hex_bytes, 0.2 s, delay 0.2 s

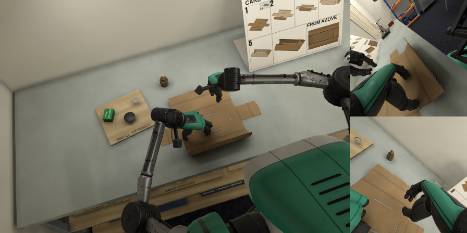R 60 991 639, 3 99 -10, -29 11 95, 21, tips 15 29 124, 24 64 125, 6 65 125, -10 40 66, -21 39 59. L -21 1066 515, 0 100 1, -96 0 -27, 65, tips 15 -5 124, 22 -85 125, 6 -85 125, -10 -41 65, -21 -39 59. Base. Camera 1082, -8 87 49, 100 10 0

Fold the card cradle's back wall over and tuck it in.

7FD8117FA800800800C7C80080080080080080080080080080080080080080080080080080080080080057B800800800800800800800800800800800800800800800800800800
